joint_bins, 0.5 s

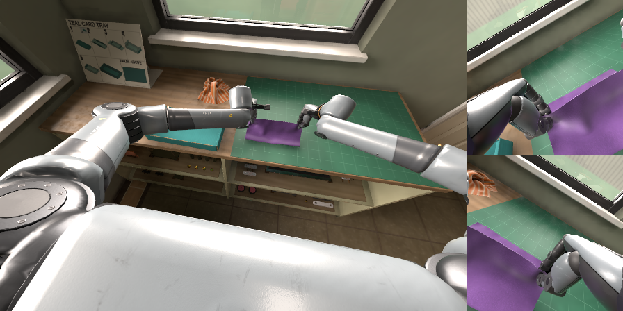R joints 52 64 -74 101 42 -42 71, 640 -202 874, -2 16 -99, 100 1 -1, 0, tips 17 31 122, 23 44 123, 6 44 123, -13 48 120. L joints 58 39 -76 93 32 -57 84, 638 12 872, -2 -18 -98, -100 0 2, 0, tips 17 -33 123, 23 -47 124, 6 -45 124, -13 -46 120. Torso joints 679. Base. Head 10 60. Camera 116 11 1417, 49 9 -87, 17 -98 0

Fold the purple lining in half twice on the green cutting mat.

144 101 121 82 175 126 89 0 128 128 128 128 128 128 128 128 128 128 128 128 139 106 128 80 169 138 96 0 128 128 128 128 128 128 128 128 128 128 128 128 127 128 128 128 128 128
